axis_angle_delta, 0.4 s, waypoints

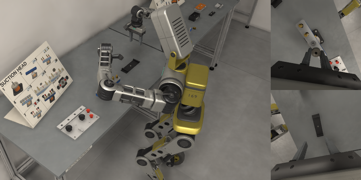R 341 -298 1053, 0 0 -100, 93 -37 0, 60. L 428 22 987, 0 0 -100, -41 91 0, 28. Base. Camera 3 1228 2118, 15 -71 -69, -97 -25 5

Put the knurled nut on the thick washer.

right position: 0.0 0.0 0.0
left position: -0.3 -1.4 -2.9; rotation: -0.07 0.06 1.00 4.9; gripper: 1.9
base: 0.0 0.0 0.0
